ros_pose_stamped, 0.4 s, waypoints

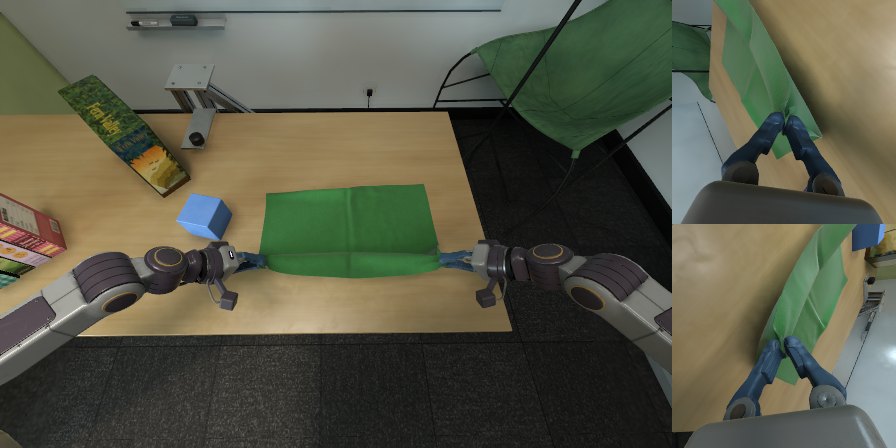R 410 -245 871, 30 65 -70, 26 65 72, 2. L 406 172 875, 32 -64 -70, -27 65 -71, 2. Base. Head 0 63. Camera 223 0 1416, 45 0 -89, 0 -100 0
right_pose: {position: {x: 0.4097, y: -0.2454, z: 0.8711}, orientation: {x: 0.181, y: 0.903, z: 0.379, w: 0.089}}
right_gripper: {position: 0.0020}
left_pose: {position: {x: 0.4058, y: 0.1718, z: 0.8747}, orientation: {x: -0.191, y: 0.902, z: -0.374, w: 0.096}}
left_gripper: {position: 0.0018}
base: {forward: 0.0000, left: 0.0000, turn_left: 0.000}
head: {pan: -0.001, tilt: 1.100}

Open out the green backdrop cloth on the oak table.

right_pose: {position: {x: 0.3453, y: -0.2470, z: 0.8007}, orientation: {x: 0.070, y: 0.946, z: 0.315, w: 0.028}}
right_gripper: {position: 0.0000}
left_pose: {position: {x: 0.3416, y: 0.1722, z: 0.8049}, orientation: {x: -0.079, y: 0.946, z: -0.311, w: 0.037}}
left_gripper: {position: 0.0000}
base: {forward: 0.0000, left: 0.0001, turn_left: 0.000}
head: {pan: -0.003, tilt: 1.099}
